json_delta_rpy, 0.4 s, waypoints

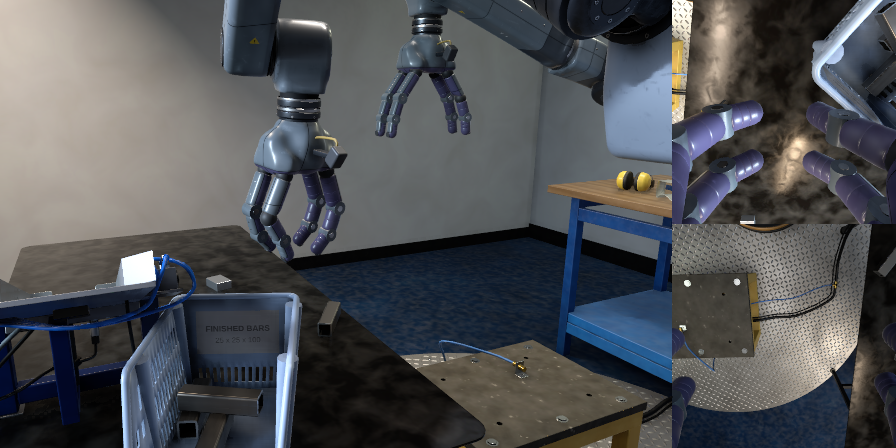R 563 89 1142, 0 0 -100, 0 100 0, 151, tips 22 -87 176, 22 87 176, -22 87 176, -22 -87 176. L 345 454 1000, 9 3 -100, -27 96 0, 33, tips 22 26 176, 22 -26 176, -22 -26 176, -22 26 176. Camera -373 718 1210, 88 -41 -23, -42 -91 0

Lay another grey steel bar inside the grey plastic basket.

{"right": {"position": {"x": -0.1, "y": 0.2, "z": 0.0}}, "left": {"position": {"x": 80.3, "y": -74.3, "z": -32.5}, "rotation": {"roll": -0.2, "pitch": 0.1, "yaw": -25.5}, "thumb": {"thumb_x": 0.0, "thumb_y": -0.6, "thumb_z": -0.4}, "index": {"index_x": 0.0, "index_y": 0.6, "index_z": 0.1}, "middle": {"middle_x": 0.0, "middle_y": 0.3, "middle_z": -0.1}, "ring": {"ring_x": 0.0, "ring_y": -0.7, "ring_z": -0.1}}}
